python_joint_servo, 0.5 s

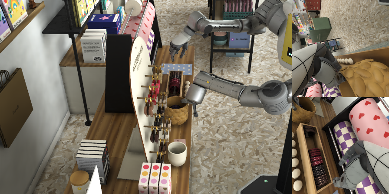R joints -45 39 43 132 51 -66 -7, 236 -661 172, -2 -23 -97, 99 -11 1, 22, tips 14 24 134, 16 78 136, 7 47 80, -11 44 71. L joints 70 -13 -77 60 112 -47 -139, 406 -418 93, 12 -81 -58, 98 2 17, 0, tips 17 -39 134, 18 -55 135, 7 -49 68, -12 -47 60. Torso joints 906. Camera 1417 676 1140, -48 -67 -56, -79 61 -6
right.servo_j([-0.778, 0.680, 0.757, 2.300, 0.895, -1.156, -0.123])
right.gripper.move(0.022)
right.move_thumb(0.014, 0.024, 0.134)
right.move_index(0.016, 0.078, 0.136)
right.move_middle(0.007, 0.047, 0.080)
right.move_ring(-0.011, 0.044, 0.071)
left.servo_j([1.217, -0.224, -1.343, 1.053, 1.959, -0.824, -2.427])
left.gripper.move(0.000)
left.move_thumb(0.017, -0.039, 0.134)
left.move_index(0.018, -0.055, 0.135)
left.move_middle(0.007, -0.049, 0.068)
left.move_ring(-0.012, -0.047, 0.060)
torso.move(0.906)

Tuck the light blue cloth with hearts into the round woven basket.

right.servo_j([-0.746, 0.579, 0.786, 2.113, 0.623, -1.131, -0.051])
right.move_thumb(0.015, 0.024, 0.134)
right.move_index(0.016, 0.077, 0.136)
right.move_middle(0.007, 0.047, 0.079)
left.servo_j([1.219, -0.223, -1.344, 1.055, 1.958, -0.823, -2.426])
left.gripper.move(0.001)
left.move_thumb(0.017, -0.052, 0.130)
left.move_index(0.019, -0.046, 0.132)
left.move_middle(0.007, -0.049, 0.067)
